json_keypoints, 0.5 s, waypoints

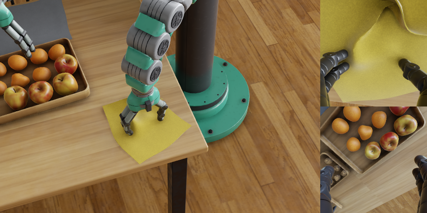R 706 -433 234, 0 0 -100, 9 100 0, 126, tips 0 -75 146, 12 74 147, -12 74 147. L 738 -47 17, 1 -1 -100, -58 81 -1, 81, tips 0 50 146, 12 -49 147, -12 -49 147. Camera 1632 198 1259, -61 -13 -78, -19 98 -2
{"right": {"points": [705.9, -433.2, 353.5, 699.6, -506.0, 233.5, 712.1, -360.4, 233.5], "thumb": [0.0, -74.9, 145.6], "index": [11.5, 73.6, 146.7], "middle": [-11.5, 73.6, 146.7]}, "left": {"points": [736.9, -45.8, 137.0, 708.3, -5.7, 16.4, 767.0, -88.2, 17.5], "thumb": [0.0, 49.8, 145.5], "index": [11.5, -48.6, 146.8], "middle": [-11.5, -48.5, 146.8]}}

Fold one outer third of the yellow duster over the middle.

{"right": {"points": [705.8, -433.0, 353.2, 699.3, -505.8, 233.2, 711.8, -360.2, 233.3]}, "left": {"points": [737.6, -46.7, 136.2, 694.6, 12.0, 16.0, 780.6, -106.1, 16.4], "thumb": [0.0, 81.4, 142.3], "index": [11.5, -73.0, 145.8], "middle": [-11.5, -75.8, 145.6]}}
